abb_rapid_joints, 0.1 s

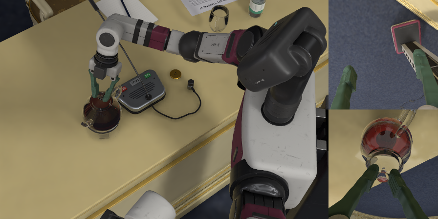R joints 29 34 64 -128 92 -79, 493 -271 190, 9 33 -94, -97 26 0, 18. L joints 4 130 126 -54 71 -150, 271 287 474, 0 0 -100, 0 -100 0, 100. Torso joints 880. Camera 242 641 1553, 3 -55 -84, -99 -14 5
T_ROB_R: MoveAbsJ [29.0,33.7,64.3,-128.5,92.4,-79.1], vmax, fine, tool0;
T_ROB_R: g_MoveTo 18.1;
T_ROB_L: MoveAbsJ [4.2,130.3,126.5,-53.6,70.9,-150.1], vmax, fine, tool0;
T_ROB_L: g_MoveTo 100.0;
Set_torso [880.0];

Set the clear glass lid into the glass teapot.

T_ROB_R: MoveAbsJ [28.8,33.3,63.4,-128.9,91.5,-79.8], vmax, fine, tool0;
T_ROB_R: g_MoveTo 0.4;
T_ROB_L: MoveAbsJ [4.3,130.2,126.5,-53.6,70.9,-150.0], vmax, fine, tool0;
